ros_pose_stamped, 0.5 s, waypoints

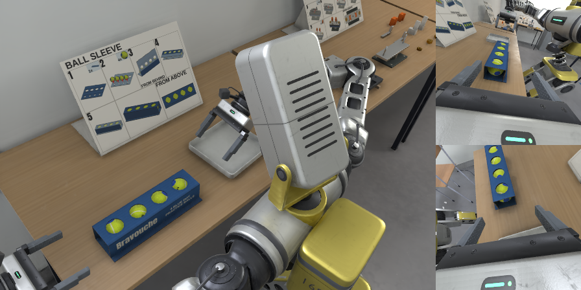R 363 -129 126, 13 73 -67, 99 -17 0, 108. L 378 336 118, -12 -98 -15, -99 12 0, 108. Base. Camera -110 495 899, 42 -57 -70, -77 -64 6
right_pose: {position: {x: 0.3632, y: -0.1293, z: 0.1260}, orientation: {x: -0.699, y: -0.588, z: -0.312, w: 0.262}}
right_gripper: {position: 0.1080}
left_pose: {position: {x: 0.3783, y: 0.3361, z: 0.1184}, orientation: {x: 0.501, y: -0.567, z: 0.434, w: 0.489}}
left_gripper: {position: 0.1079}
base: {forward: 0.0000, left: 0.0000, turn_left: 0.000}

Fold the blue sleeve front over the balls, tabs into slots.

right_pose: {position: {x: 0.3697, y: -0.1359, z: 0.1363}, orientation: {x: -0.698, y: -0.588, z: -0.313, w: 0.262}}
left_pose: {position: {x: 0.3798, y: 0.3439, z: 0.1298}, orientation: {x: 0.500, y: -0.566, z: 0.435, w: 0.490}}
base: {forward: -0.0004, left: -0.0001, turn_left: 0.000}
